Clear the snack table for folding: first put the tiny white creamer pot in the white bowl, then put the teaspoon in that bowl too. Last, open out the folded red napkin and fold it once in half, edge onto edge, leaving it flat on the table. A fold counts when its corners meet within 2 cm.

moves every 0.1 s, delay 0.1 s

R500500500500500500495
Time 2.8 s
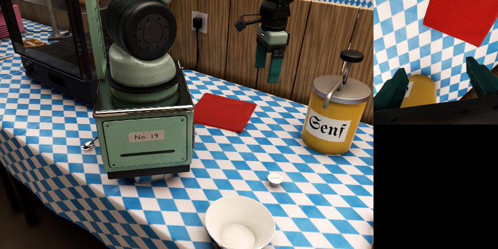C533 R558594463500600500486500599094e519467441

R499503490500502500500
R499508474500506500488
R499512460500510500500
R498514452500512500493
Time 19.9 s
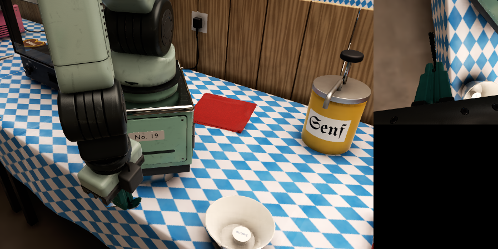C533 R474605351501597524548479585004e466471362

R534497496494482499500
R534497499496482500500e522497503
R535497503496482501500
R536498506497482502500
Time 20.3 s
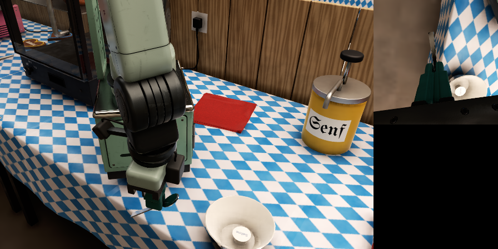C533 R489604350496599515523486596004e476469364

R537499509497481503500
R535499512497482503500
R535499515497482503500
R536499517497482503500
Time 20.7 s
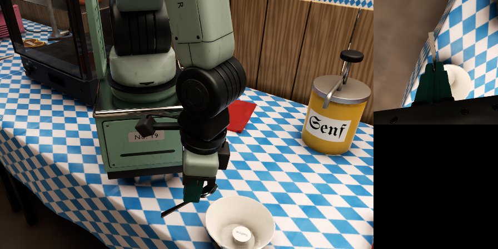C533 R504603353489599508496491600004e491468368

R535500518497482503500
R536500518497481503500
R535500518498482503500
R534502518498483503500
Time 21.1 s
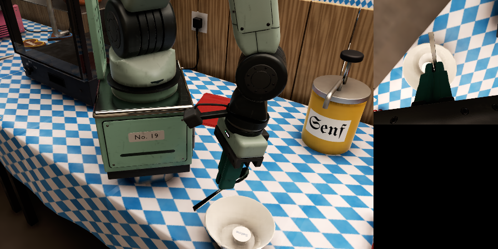C533 R520603361483599499469495595004e506468375

R526510513498487502500
R515516507499492501500
R506512503
hold
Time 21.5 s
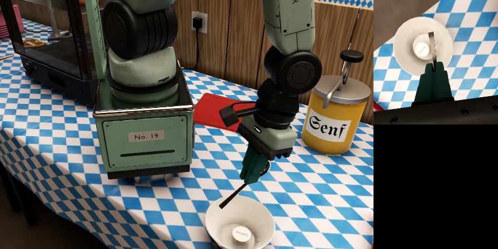C533 R531606367480598493451496587004e517472378

hold
R500500500
R500502500
R502512500499500501500e512510495
R504523499499500502500e524519494
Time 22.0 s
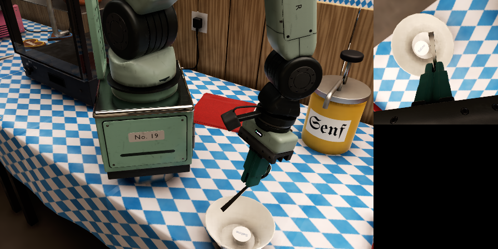C533 R531608367480598493450496587004e519473378

R504529499499500503500e531525496
R504529499499500502500
R503524499499500501500
R502518499
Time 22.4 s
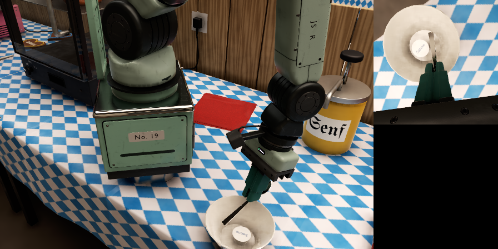C533 R533619367477597492451496587004e531482375

R500514499
R500511500500500501511
R500507500
hold
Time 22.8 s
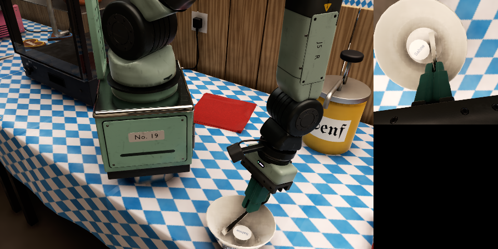C533 R534626366476597491451495587004e537488375

hold
hold
hold
R502487501
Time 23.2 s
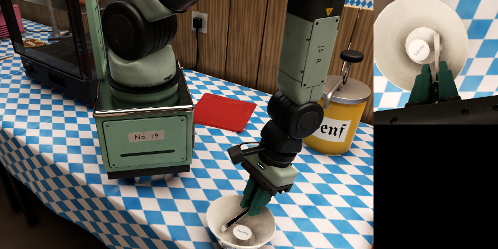C533 R534627366476597491451495587015e538489375

R504473502
R504465503
R505464506500499500500
R508467514500497499500
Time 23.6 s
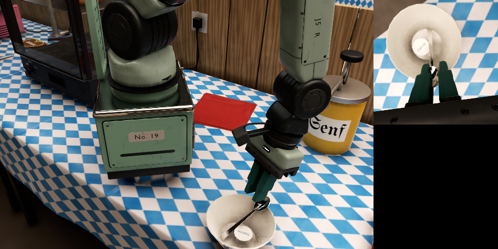C533 R535615367476597491451496587015e530481376

R510472521501493499504
R511484526502488499500
R510495527503484499506
R510502529503482498500
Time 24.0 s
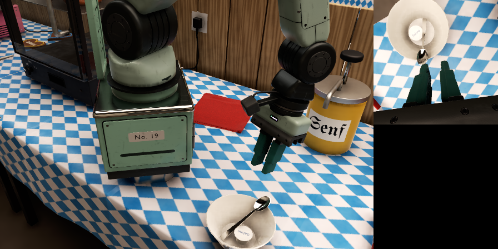C533 R540605377479597490439495579021e522472383

R511504531503482498500
R511504532503482498500
R511504532503482498505
R510504534503481498500
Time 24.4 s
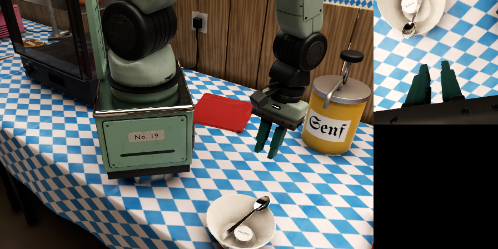C533 R544607390485598489420494559026e526472389

R508504534503482498500e509502514
R507504535503482497500e509502515
R505504536503482497500
R503503534502482498500
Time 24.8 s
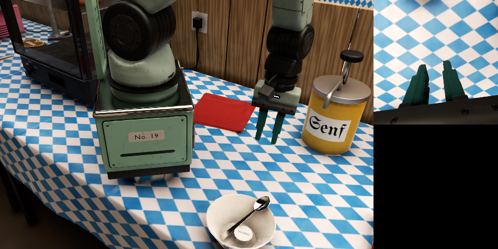C533 R548609405491599489406496535026e530473396

R502503535500481499503
R500503535500482498500
R499503535500482498500
R498503536500482498500
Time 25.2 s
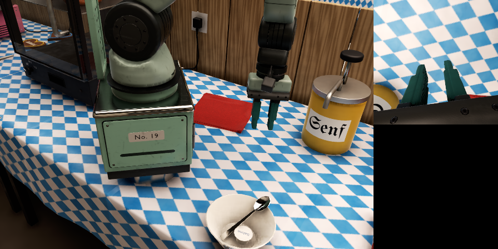C533 R548610420497599489400498508029e534473407

R497503537499481498500
R495503537499481498500
R494503538500481498500
R493503536500482498500
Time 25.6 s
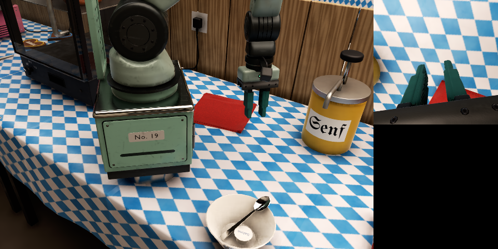C533 R546611436503599487402501479029e535474421

R492503535500482498500
R489503533500481498500e500505523
R487504531499482498500
R483505533499481498500
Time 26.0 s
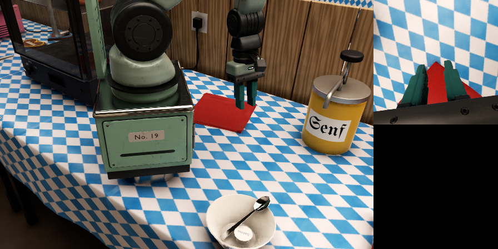C533 R542613451510599488412503453029e535476433

R480506535498482498500
R474507535497482499500
R469507533497482498500
R466508530497482498500
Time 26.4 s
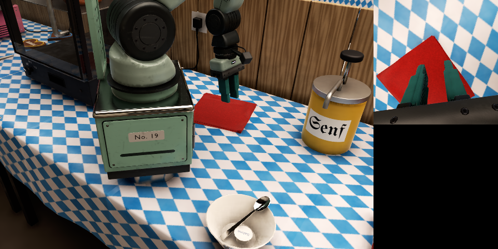C533 R532615466515598488428503431029e534480447

R463509527497482498500
R462509526497482498500
R465510524497483498500
R474516518498487499500
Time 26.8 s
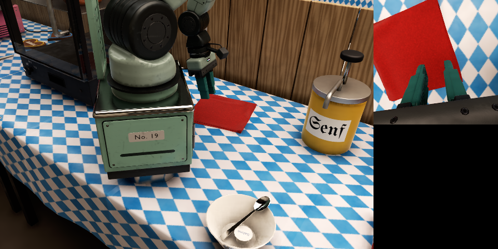C533 R516619478522597489449501414029e528486463

R484520511499493500500
R493514505499497500500
hold
hold
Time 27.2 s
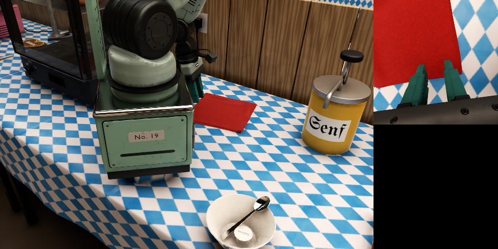C533 R510626482524596489458500409029e526494474

hold
hold
R500512499
R500524499
R500527499
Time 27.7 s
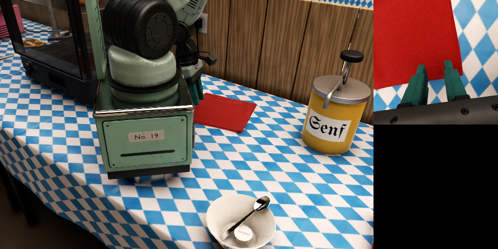C533 R510629482523597489458500409029e526496475

R500522500
R500517500
R498512500
R487506502500502500500
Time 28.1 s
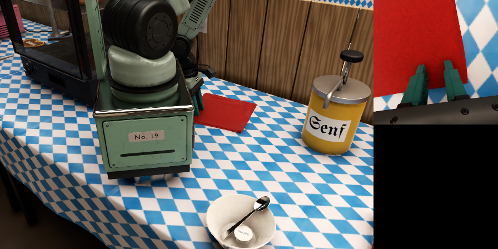C533 R510638481524597489458500409029e529506480

R476501505500504500500
R468501507500505500497
R466501506500505500500
R466501505500505500500
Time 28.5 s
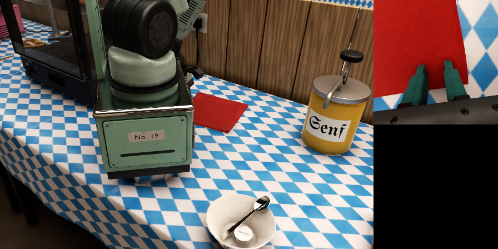C533 R500639484523596487453500412026e525510485

R465501504500505500500
R465501503500506500500
R465501502500506500500
R465501500500506500500
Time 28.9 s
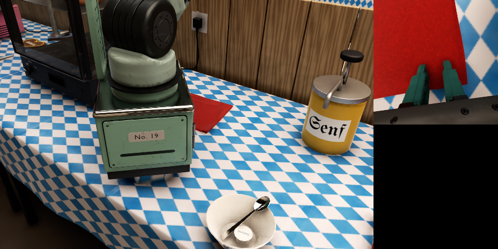C533 R485639485523596486446500416026e517513492

R466501499499506500503
R470501498499505500500
R475499498500504500500e486507508
R485488498500503500497e494495500
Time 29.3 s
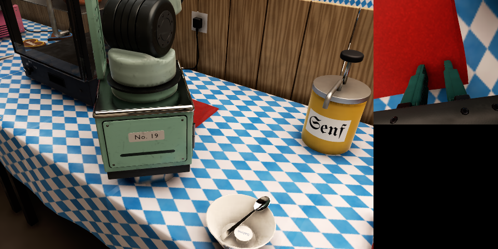C533 R472638485522596483440500420029e508516497

R494476498499501499500e499481493
R498471495499499498500
R498474492498497498500
R498484495
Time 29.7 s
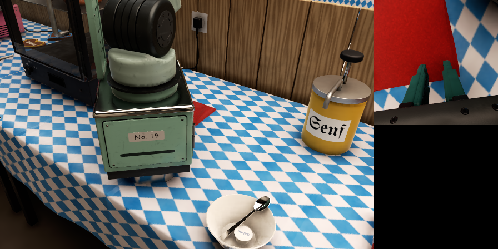C533 R469629483524596482439501421026e506510495

hold
hold
R500500500500500500503
R501502499500500500504
R502511496
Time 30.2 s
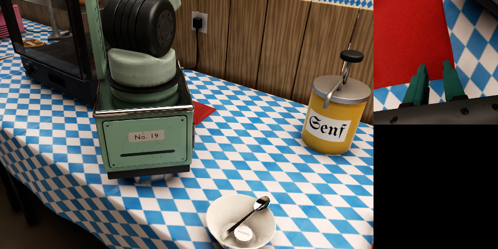C533 R468626482525595482440500420026e505506494

R504521493
R505523492
R504520493
R502517496
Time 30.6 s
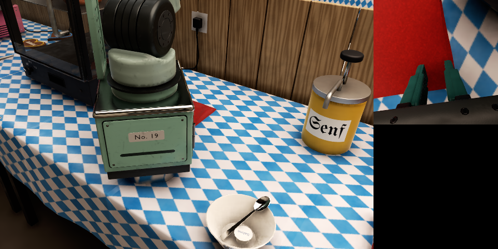C533 R470634479525595481440500420030e505512497

R501512499
R500506500
hold
hold
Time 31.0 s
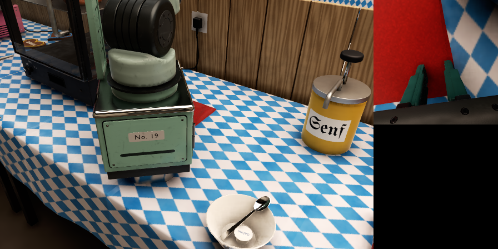C533 R470638478525595482440500420030e504517499

R501501500500500500495
hold
hold
hold
R500501500500500499494
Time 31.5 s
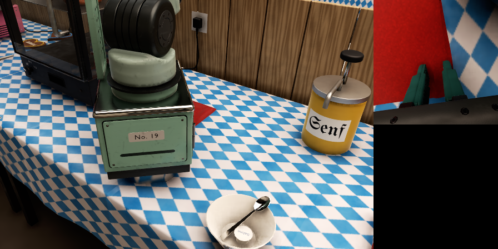C533 R471638478524595481440500420025e504517499

hold
R501501500500500500500
hold
R500501500500500500494
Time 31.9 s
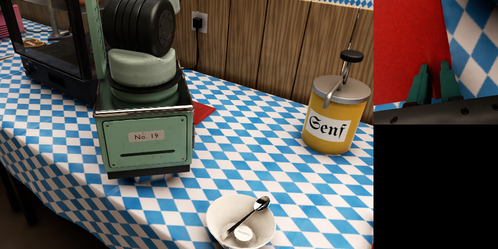C533 R471638478525595481440500420019e504517499

hold
hold
hold
R501501500500500500493
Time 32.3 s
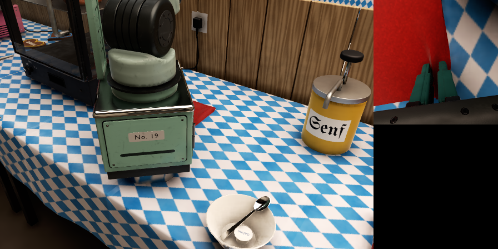C533 R470638478525595481440500420013e504517499

R501501500500500500493
hold
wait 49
R505490506
R511479514501500500500
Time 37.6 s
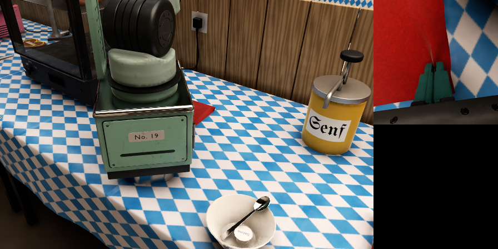C533 R471638479524595481440499420004e504517499

R517471521501500502500e523470478
R520468525501500504495e528469473
R523465530501501504500e528468469
R523467531501501504500e526473469
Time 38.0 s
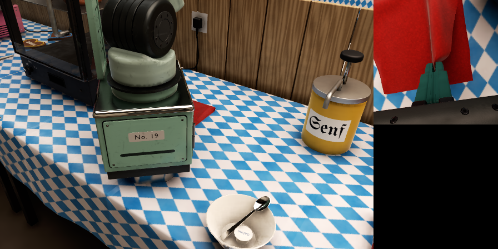C533 R478625488521596483440499420003e513505490

R524471532502500505500e525481471
R526474534502500506500e526488473
R529481537502500506500
R530489538502500506500
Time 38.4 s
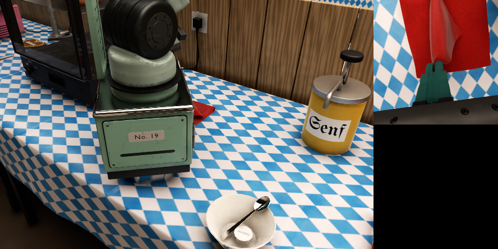C533 R489613503513598485440496420002e524496477

R530501539503500507500
R528513538503500507500
R528521536503501507500
R525525533503501506500
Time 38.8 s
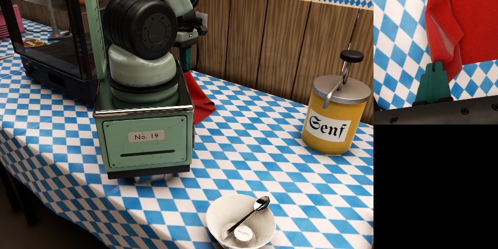C533 R502615519503599488440492420002e534503474

R524528531502500504500e514538508
R522528528501500503500
R520529526501500502500
R518528525502500502500
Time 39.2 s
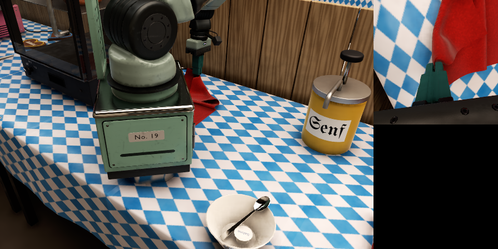C533 R512626533496599490440489421002e540519477

R515524522
R513519517
R511516515
R509513513500500500516
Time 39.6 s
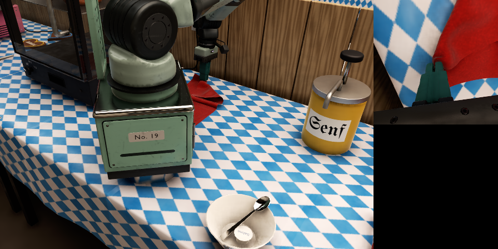C533 R519636541494599491440490420002e540531481

R505508507
hold
R500501500
R500498500
